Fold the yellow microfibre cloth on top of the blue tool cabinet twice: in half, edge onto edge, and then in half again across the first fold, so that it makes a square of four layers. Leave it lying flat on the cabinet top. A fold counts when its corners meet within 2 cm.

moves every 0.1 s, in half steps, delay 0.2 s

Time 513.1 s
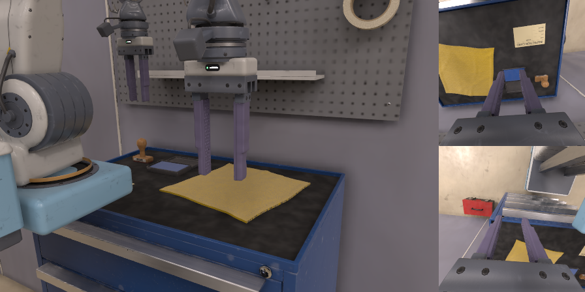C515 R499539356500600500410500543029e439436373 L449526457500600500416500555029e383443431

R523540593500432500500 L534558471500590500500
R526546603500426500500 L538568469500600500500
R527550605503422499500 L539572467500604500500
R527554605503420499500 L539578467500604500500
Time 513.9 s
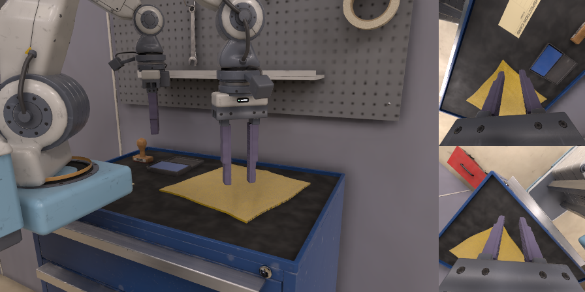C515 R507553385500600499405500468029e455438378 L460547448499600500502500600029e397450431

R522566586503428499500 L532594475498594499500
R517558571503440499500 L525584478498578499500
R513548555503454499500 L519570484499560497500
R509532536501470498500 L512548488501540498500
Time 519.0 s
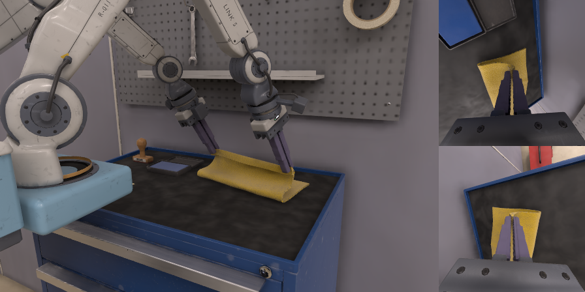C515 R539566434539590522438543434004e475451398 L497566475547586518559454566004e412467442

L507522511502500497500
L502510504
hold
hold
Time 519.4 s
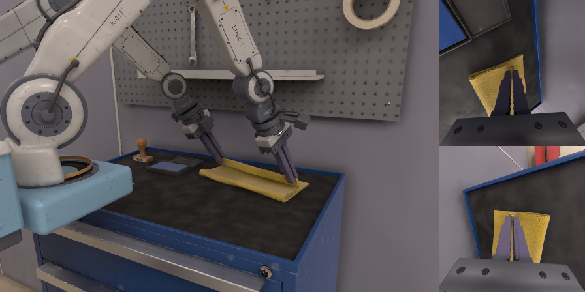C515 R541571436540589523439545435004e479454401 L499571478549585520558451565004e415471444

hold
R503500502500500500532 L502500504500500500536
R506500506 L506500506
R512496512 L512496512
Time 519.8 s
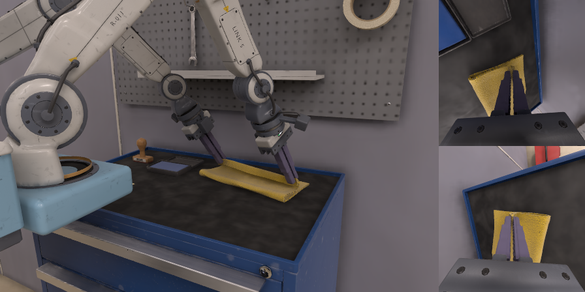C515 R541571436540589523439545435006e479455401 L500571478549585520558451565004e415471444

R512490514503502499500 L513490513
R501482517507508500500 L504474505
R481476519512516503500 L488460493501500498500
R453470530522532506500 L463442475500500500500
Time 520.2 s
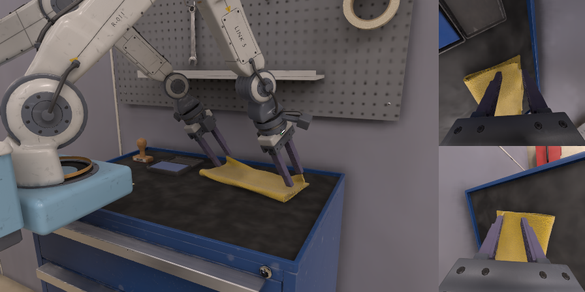C515 R543570438541588524438546436036e479455401 L501570480549585520558451565040e415472445

R430470542531546514500 L439432463498500503500
R413474555541560521500 L411428450496500507500
R403478563546568528500 L387426443494500513500
R400484568547572534500 L369432439492500516500
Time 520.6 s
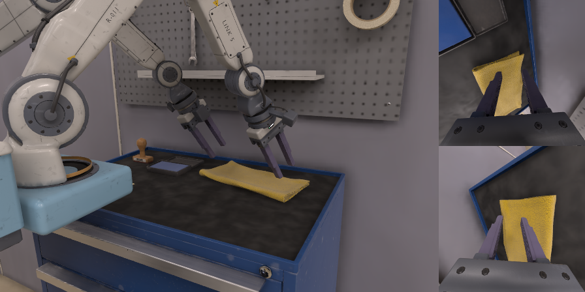C515 R534566444541587528424550458036e472451402 L494560475549585519558452566040e408462441

R403488567546570535500 L359438440492500521500
R408494566544566536500 L351446442491500523500
R416498566541562537500 L347452444490500524500
R422502563536558536500 L344456445490500524500
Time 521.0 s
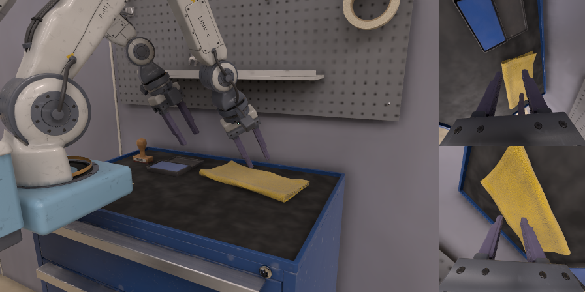C515 R519564454538586534408540502036e465448405 L473550466541590516562460567040e393448435

R426506560532554536500 L340460447491500527500
R430508558529552534500 L339464449491500527500
R434510554526548534500 L340468452491500527500
R444510550522544530500 L349474455492500525500
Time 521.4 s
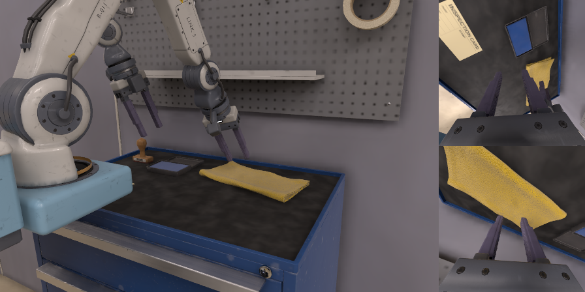C515 R508565463533586539408519535036e461448408 L449544457529595512567471569040e375439428

R453510542517538527500 L365478460491500523500
R463510534514530520500 L393484468493500519500
R473508526509520515500 L420488477493500515500
R483504516506512509500 L450492486495500511500
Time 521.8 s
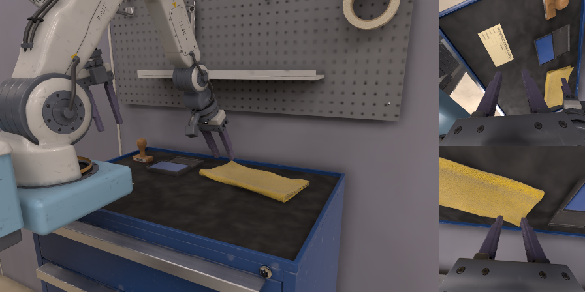C515 R500566470529587541417502556036e459449412 L427540451518598507569482570040e360436423

hold
R495500504
hold
hold
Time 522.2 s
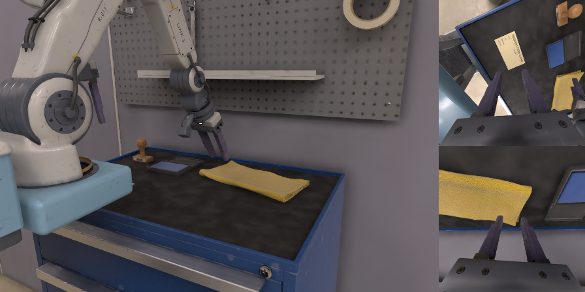C515 R498567472528587542420497560036e458449413 L421539449513599506570487570040e356436421

hold
R507514507 L500500500
R517530515500502500500
R521546520
R518552516
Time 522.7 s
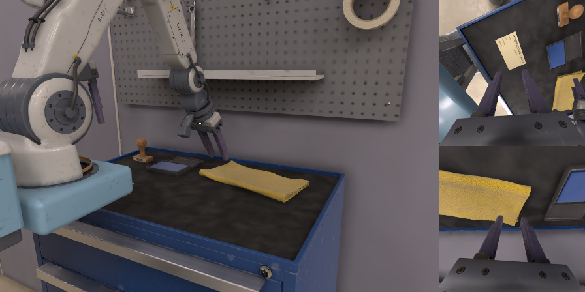C515 R498568473528587542420497560036e459451415 L421539449513599505570487570040e356436421

R512548512
R507540507
hold
R502512501
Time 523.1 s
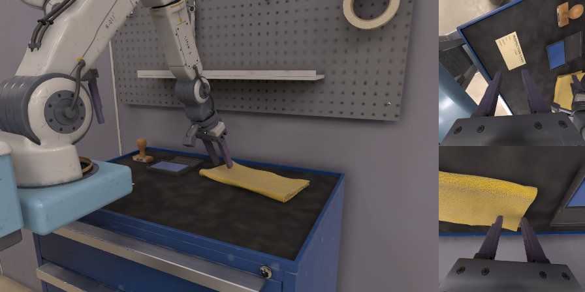C515 R501575475528587541421497561036e463456420 L421539449513599505570487570040e356436421

hold
hold
R502508497499500502490
R506508494499500502490
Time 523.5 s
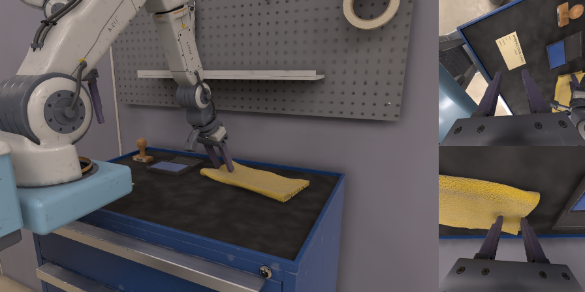C515 R501577475529586542421497561035e464457421 L420539449513599505570487570040e356435421

R507508493497500501490
R508508491497500501490
R508508491498500499490
R508508491498500499492
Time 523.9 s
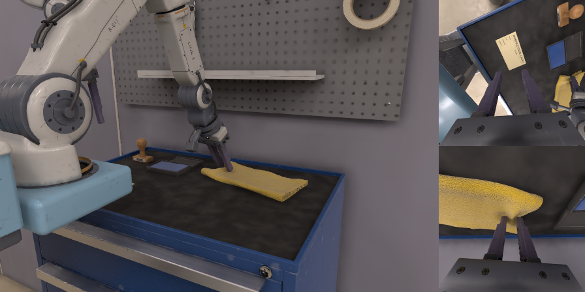C515 R502577475529586541421497561016e464457420 L421539449513599505570487570040e356436421

R508508491497500501495
R505508491497502501495
R504508493
hold
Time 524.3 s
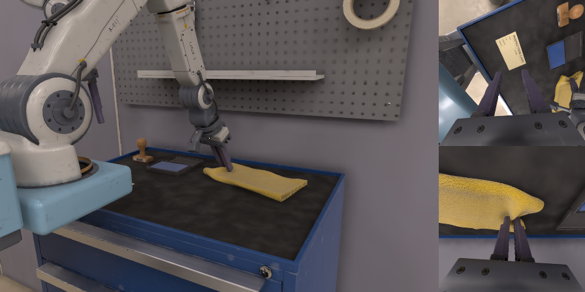C515 R504577474529586541421498561007e465457420 L420539449513599505570487570040e356436421

hold
hold
R501492494500500500500
R506474490
R516448482502502497500
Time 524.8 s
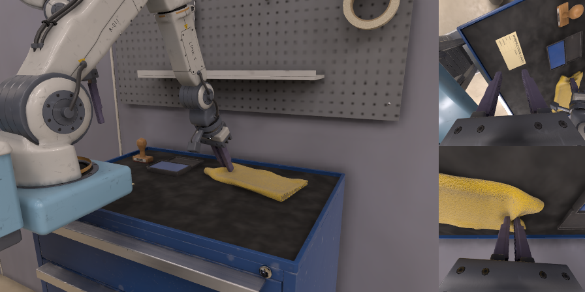C515 R504577474530586541421498561007e465457420 L420539449513599505570487570040e356436421

R527422474503504495500
R542408462502506492500
R557408448502510489500
R576422434501514491500
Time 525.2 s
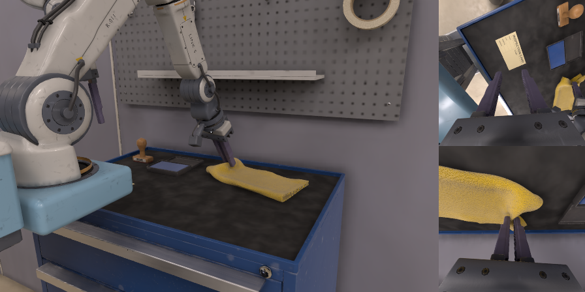C515 R506569471532585542422499562007e462451412 L421539449513599505570487570040e356436421

R589444423498516492500
R595480417494518494500
R596514416492518498500
R586546424490516501500
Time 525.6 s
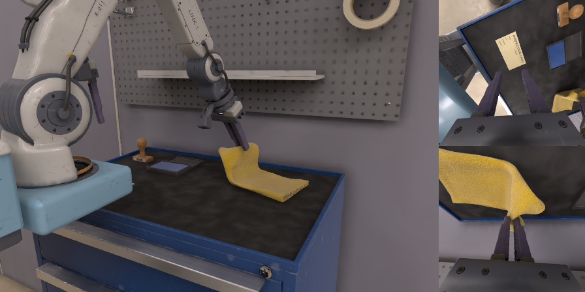C515 R517557461538584539426502567007e462446403 L421539449513599505570487570040e356436421

R572564436489512503500
R552564452492508502500
R534554467493506503500
R520534479
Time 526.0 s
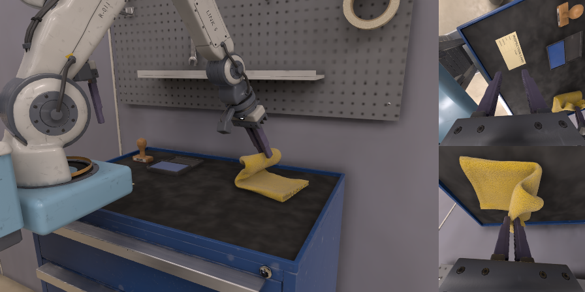C515 R530563451541586532431505573007e471451404 L421539449513599505570487570040e356436421

hold
hold
R502502497
hold
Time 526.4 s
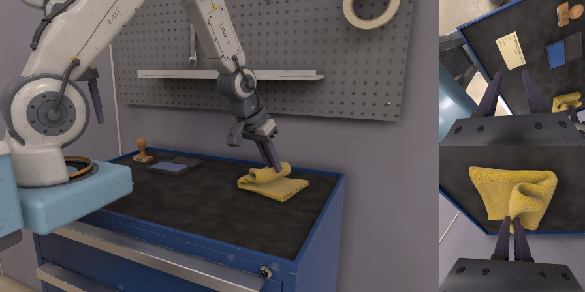C515 R533569448540587529433506574007e474453405 L421539449513599505570487570040e356436421

hold
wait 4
R504500493498500499500
R506500490
R507500488
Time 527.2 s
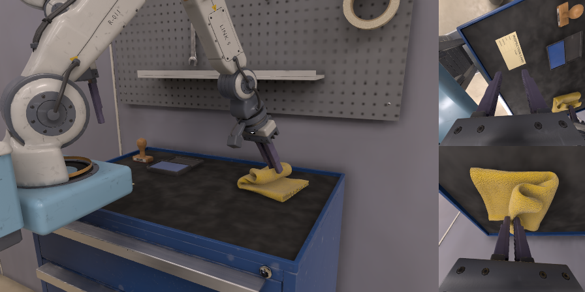C515 R533569447540587529433506574007e474453405 L421539449513599505570487570040e356436421

hold
hold
hold
hold
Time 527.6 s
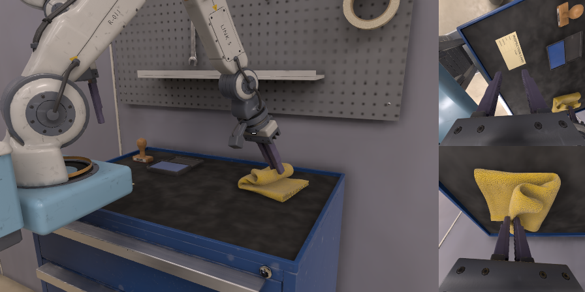C515 R534569446541587529433507574007e475453404 L421539449513599505570487570040e356436421

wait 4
R506500494500500500538
R508498491
R517494484498500499500
R517488480
R506474471497500498500
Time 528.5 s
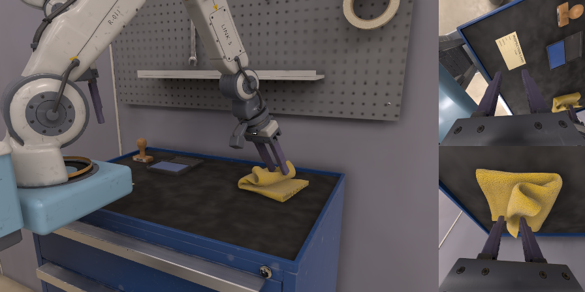C515 R535569445541587528433507574045e475453403 L421539449513599505570487570040e356436421

R486466461
R463478442495502501500
R448504431493502503500
R453536439
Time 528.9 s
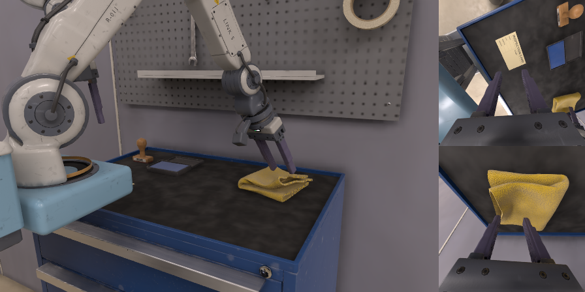C515 R535565441542587527433509574045e472450400 L421539449513599505570487570040e356436421

R468556460
R485558479
R494548491
hold
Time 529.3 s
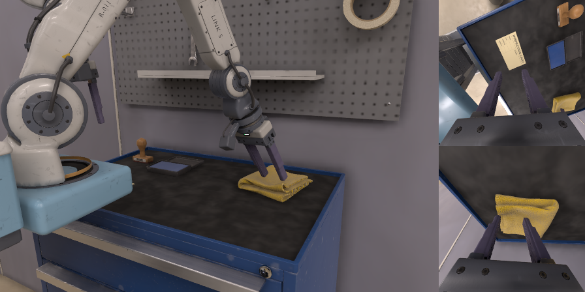C515 R529570432541588525433510574045e473450399 L421539449513599505570487570040e356436421

R498514499
R498506499499500502500
hold
hold
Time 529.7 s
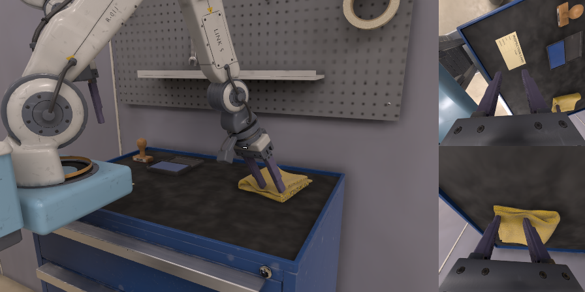C515 R528575432541588525434510574045e476452400 L421539449513599505570487570040e356435421

hold
R494480494
R486454489498500503500
R471422478493500507500
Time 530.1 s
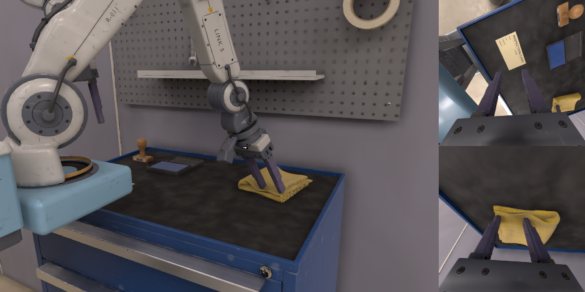C515 R528574432540588524434510574045e475452400 L421539449513599505570487570040e356436421

R458398470491500511500
R446388462488500516500
R439388458489500519500
R442404460489500519500
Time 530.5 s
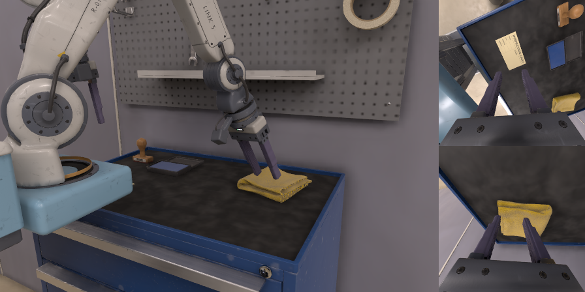C515 R523561428536591521433509574045e463443392 L421539449513599505570487570040e356436421

R451424465491500515500
R467450477493500512500
hold
hold
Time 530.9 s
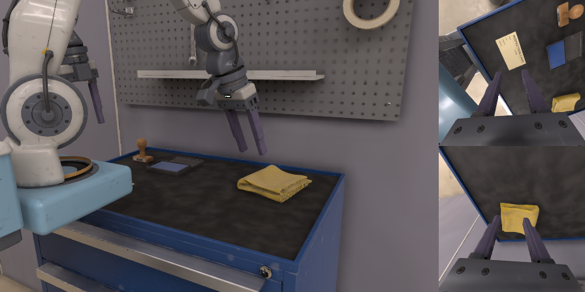C515 R515548422528595516432508573045e450438384 L421539449513599505570487570040e356436421

hold
hold
hold
hold
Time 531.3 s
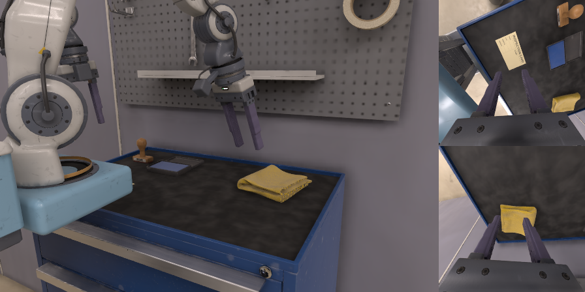C515 R514546421526595515432507573045e449437384 L421539449513599505570487570040e356436421

hold
R499500502
hold
hold
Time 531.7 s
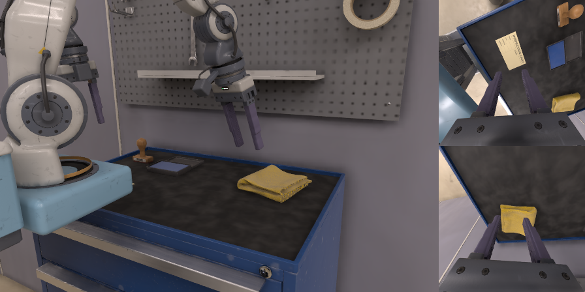C515 R514546421526595515432507573045e449437384 L421539449513599505570487570040e356436421

hold
hold
hold
hold
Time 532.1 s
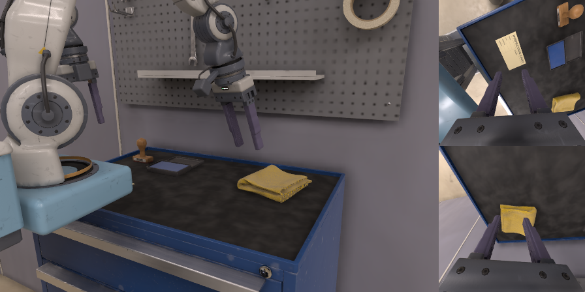C515 R514546422526595515432507573045e449437384 L421539449513599505570487570040e356436421

done
